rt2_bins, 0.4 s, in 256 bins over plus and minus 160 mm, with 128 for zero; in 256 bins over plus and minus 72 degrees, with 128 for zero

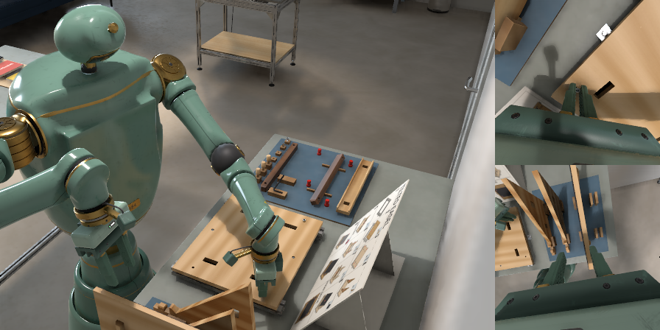R 472 -279 315, 26 5 -97, 27 -96 2, 45. L 570 52 50, 0 1 -100, -69 72 1, 9. Base. Camera 1084 -680 1037, -51 65 -56, 78 63 2

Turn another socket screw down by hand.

0 128 128 128 128 128 128 151 127 128 128 127 128 66 240 128 128 128
